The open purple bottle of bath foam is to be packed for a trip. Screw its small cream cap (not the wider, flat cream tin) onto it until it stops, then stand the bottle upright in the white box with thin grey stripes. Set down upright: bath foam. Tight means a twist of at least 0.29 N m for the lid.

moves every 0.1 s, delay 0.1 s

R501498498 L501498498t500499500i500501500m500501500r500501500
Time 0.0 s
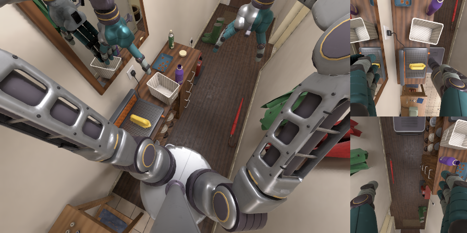C567 R590648416500600499410501543202t500381732i537616735m500616735r463616735e585546303 L439648395500600499590500457202t500620732i537383734m500383734r463383734e424523290

R499502499500501502500t500506500i500494500m500494500r500494500 L503500501t500494500i500506500m500506500r500506500
R497506499499503504500t500511500i500489500m500489500r500489500 L507503505500499500500t500488500i500512500m500512500r500512500
R496511501498505506500t500511500i500489500m500489500r500489500 L511505510t500489500i500512500m500512500r500512500
R494513502497505508500t500509499i500489499m500489499r500489499 L513506513500499500500t500491500i500511500m500511500r500511500
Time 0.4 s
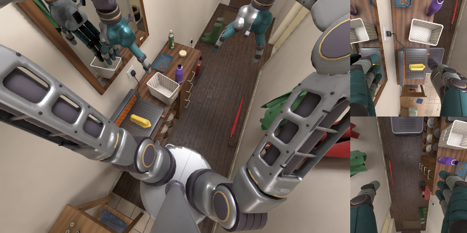C567 R589650416497600498411498546190t500389733i537607735m500607735r463607735e586547305 L441649396500600499591499458189t500611732i537393735m500393735r463393735e424523292

R493515502497506509500t500507499i500489499m500489499r500489499 L513507514501499500500t500493500i500511500m500511500r500511500
R493516501497507509500t500506500i500489500m500489500r500489500 L514507514501499500500t500494500i500511500m500511500r500511500
R492516501497507510500t500507500i500488500m500488500r500488500 L515507514501499500500t500494500i500511500m500511500r500511500
R492518501497507510500t500508500i500487500m500487500r500487500 L517507516501498500500t500493500i500511500m500511500r500511500
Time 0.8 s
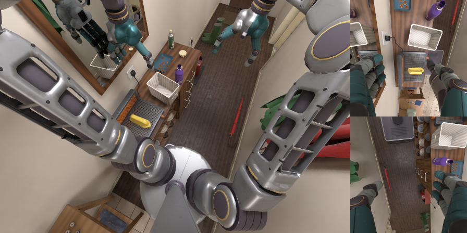C567 R585657417484599494417490554167t500398732i537593734m500593734r463593734e588553309 L446653403500600498591499459167t500602733i537407735m500407735r463407735e426524299

R491520502497508511500t500508500i500488500m500488500r500488500 L518508517501498500500t500492500i500511500m500511500r500511500
R490521502497508512500t500509499i500488500m500488500r500488500 L518510518t500491499i500511500m500511500r500511500
R490521502496508512500t500509499i500488500m500488500r500488500 L518511519501499500500t500491499i500511500m500511500r500511500
R490522502496509512500t500510500i500495500m500495500r500495500 L519511519501498500500t500490499i500512500m500512500r500512500
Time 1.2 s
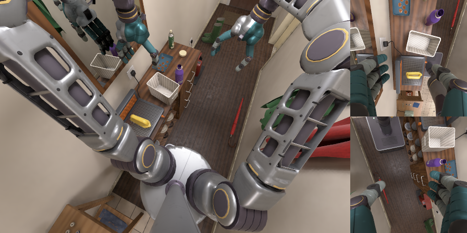C567 R580666418469595491425481564141t500408732i537578734m500578734r463578734e593560314 L453657411500600498592500461143t500592732i537421735m500421735r463421735e429526309

R489522503496509513500t500511500i500495500m500495500r500495500 L520510519502498500500t500490500i500512500m500512500r500512500
R489523503496510514500t500512500 L520510520502498500500t500489500i500512500m500512500r500512500
R489525502496510514500t500507500i500499500m500499500r500499500 L522510521501498499500t500489500i500512500m500512500r500512500
R490525502497510514500t500505500i500496500m500496500r500496500 L523510522501498499500t500489500i500512500m500512500r500512500
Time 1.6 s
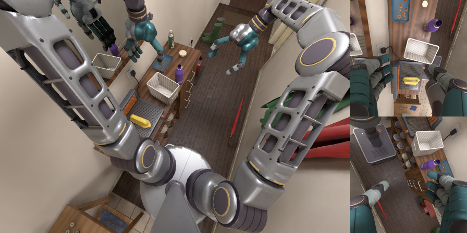C567 R574676420451587491439474575123t500420732i537572734m500572734r463572734e599570319 L461663420499600498594500465117t500581732i537435735m500435735r463435735e434529320

R490525502497510514500t500501500i500499500m500499500r500499500 L523510524502498500500t500489500i500512500m500512500r500512500
R489526501496510514500t500501500i500499500m500499500r500499500 L522511524502498500500t500489500i500505500m500505500r500505500
R488527501496511514500t500511500i500496500m500496500r500496500 L522512523502498500500t500488500i500505500m500505500r500505500
R487528502496511514500t500503500i500501500m500501500r500501500 L522513523502498500500t500488500
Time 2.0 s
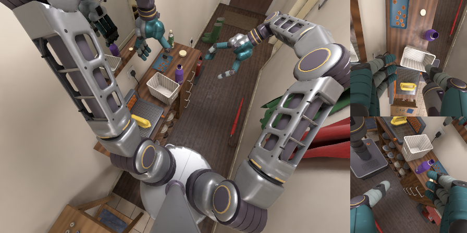C567 R568687422434575493456469584119t500423732i537570734m500570734r463570734e607581321 L470668430500600498595500468093t500568732i537447735m500447735r463447735e439534332

R486526502496511515500t500504500i500499500m500499500r500499500 L523513523502498499500t500488500
R487526501496511515500t500498500i500502500m500502500r500502500 L523513523501498499500t500498500i500502500m500502500r500502500
R488526500496511514500t500499500i500502500m500502500r500502500 L522512523501498500500t500491499i500506499m500506499r500506499
R489526500496510514500 L522512523502498500500t500496500i500501500m500501500r500501500
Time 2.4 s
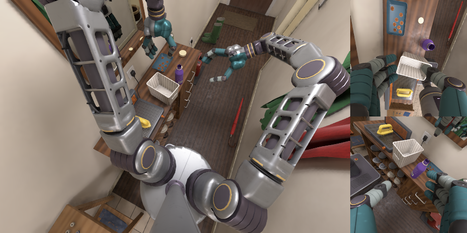C567 R562698423420560500476468592114t500427732i537570734m500570734r463570734e615593322 L480674441500600497596499471080t500558732i537450735m500450735r463450735e446540343

R488525501496511514500 L522512523502498499500t500493499i500503499m500503499r500503499
R487525500496511514500 L522512523502498499500t500499500i500498500m500498500r500498500
R490518499497508510500 L516508516i500498500m500498500r500498500
R496508498499504505500 L508503506
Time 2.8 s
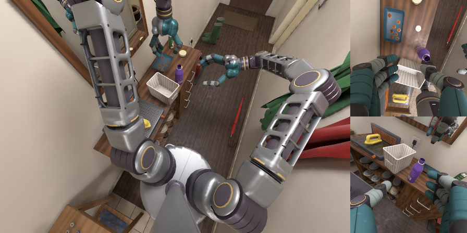C567 R556709424411544509496472596116t500427732i537571734m500571734r463571734e622606322 L489680451500600497596499474072t500552731i537452734m500452734r463452734e454548353

hold
L499496497
hold
hold
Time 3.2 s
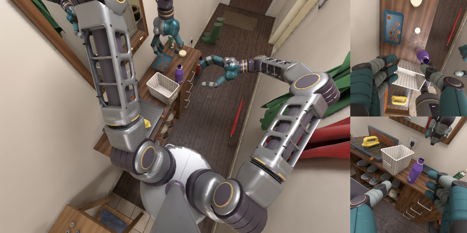C567 R555709424410542511498472596116t500427732i537571734m500571734r463571734e624609321 L490680452500600499596500474074t500553732i537450734m500450734r463450734e455549355

hold
R499498498 L500498498
hold
hold
